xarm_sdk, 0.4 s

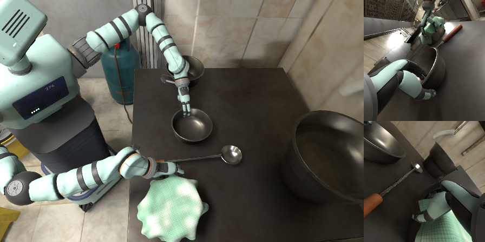R 673 122 874, 15 15 -98, 69 69 21, 44, tips 13 11 104, 18 68 105, 4 68 105. L 514 392 857, 22 -13 -97, -82 51 -26, 38, tips 13 -14 104, 18 -65 105, 3 -65 105. Camera 845 -116 1613, -33 49 -81, 77 63 7
right.set_servo_cartesian([672.6, 122.2, 873.8, 167.9, 0.0, 134.8])
right.set_gripper_position(462)
right.move_thumb(12.8, 11.2, 104.2)
right.move_index(17.7, 67.6, 105.4)
right.move_middle(3.5, 67.8, 105.1)
left.set_servo_cartesian([514.0, 392.1, 857.2, -165.2, 0.1, -122.0])
left.set_gripper_position(400)
left.move_thumb(12.7, -14.3, 104.3)
left.move_index(17.7, -64.8, 105.0)
left.move_middle(3.4, -64.8, 105.2)

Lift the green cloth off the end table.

right.set_servo_cartesian([672.6, 122.3, 873.9, 167.9, 0.0, 134.8])
right.set_gripper_position(468)
right.move_thumb(12.3, 10.6, 104.4)
right.move_index(17.7, 68.1, 105.2)
right.move_middle(3.5, 67.8, 104.8)
left.set_servo_cartesian([512.3, 391.9, 858.2, -165.2, 0.0, -122.0])
left.move_thumb(12.9, -14.7, 104.4)
left.move_index(17.7, -64.3, 104.9)
left.move_middle(3.6, -64.1, 105.2)
